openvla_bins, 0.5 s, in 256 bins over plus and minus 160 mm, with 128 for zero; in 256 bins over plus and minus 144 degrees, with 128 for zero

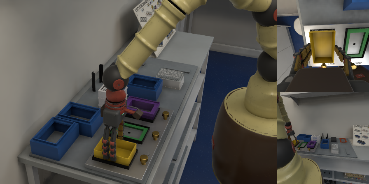R -81 192 1222, -4 84 53, 33 -49 81, 85. Base. Camera 1752, 3 -85 -53

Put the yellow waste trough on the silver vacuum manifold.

128 128 128 128 128 128 188 128 128 128
